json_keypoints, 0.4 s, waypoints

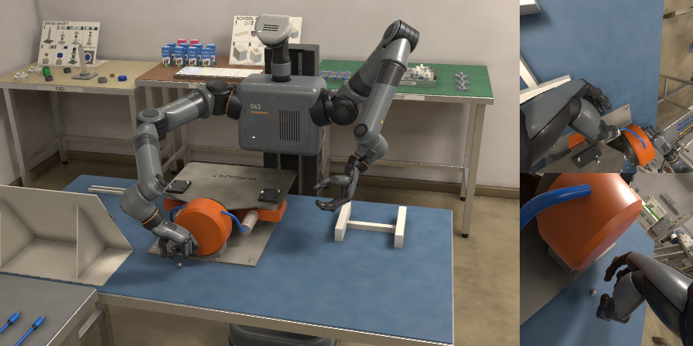R 638 -156 37, 2 -1 -100, -24 97 -1, 13, tips 17 26 107, 26 67 109, 6 43 75, -13 40 67. L 416 210 171, 49 -86 -14, -15 -24 96, 34, tips 17 -22 124, 26 -72 125, 6 -72 124, -15 -72 121. Base. Camera 2016 516 990, -87 -27 -41, -28 96 -3
{"right": {"points": [636.3, -154.6, 157.1, 642.3, -171.7, 37.3, 634.3, -139.4, 36.9], "thumb": [17.5, 25.7, 107.3], "index": [25.8, 67.4, 108.9], "middle": [5.6, 43.5, 74.5], "ring": [-13.1, 40.5, 66.6]}, "left": {"points": [357.9, 313.0, 188.4, 412.4, 203.0, 197.0, 420.5, 216.1, 145.5], "thumb": [17.0, -21.7, 123.9], "index": [25.8, -71.8, 125.0], "middle": [5.6, -72.2, 124.3], "ring": [-14.8, -72.1, 121.2]}, "base": [0.0, 0.0, 0.000]}

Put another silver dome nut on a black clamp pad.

{"right": {"points": [632.0, -156.8, 116.3, 634.3, -175.8, -3.4, 624.9, -143.1, -3.9], "thumb": [17.4, 25.3, 107.2], "index": [25.9, 67.4, 108.9], "middle": [5.6, 43.7, 74.2], "ring": [-13.3, 40.7, 66.4]}, "left": {"points": [357.6, 312.9, 188.5, 411.9, 202.9, 197.1, 420.1, 216.0, 145.9], "thumb": [16.9, -22.5, 123.0], "index": [25.9, -71.7, 125.0], "middle": [5.6, -72.3, 124.3], "ring": [-14.9, -72.2, 121.2]}, "base": [0.1, 0.0, 0.000]}
